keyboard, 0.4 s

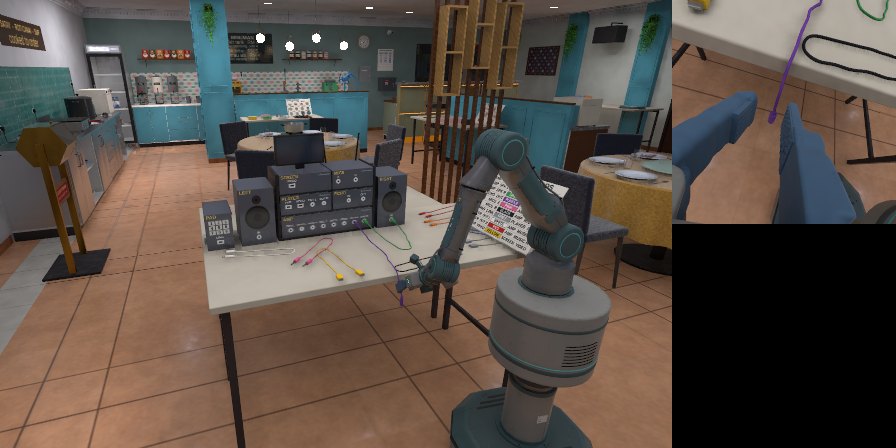R 254 718 1259, -25 64 73, 94 -1 33, 30. Base. Camera 1511, 0 36 93, 100 1 0

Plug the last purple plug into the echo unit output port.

> f3 w2
